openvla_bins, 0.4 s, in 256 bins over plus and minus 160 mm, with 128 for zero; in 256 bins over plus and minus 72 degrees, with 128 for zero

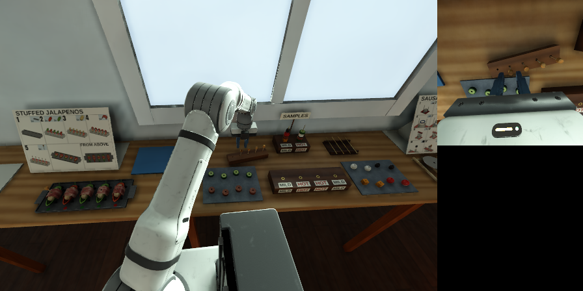R 111 -2 922, 0 71 71, 100 -5 5, 26. Base. Head -96 45. Camera 1573, 0 -71 -71

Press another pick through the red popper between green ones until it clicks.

129 143 141 128 128 128 59 128 128 128 128 128
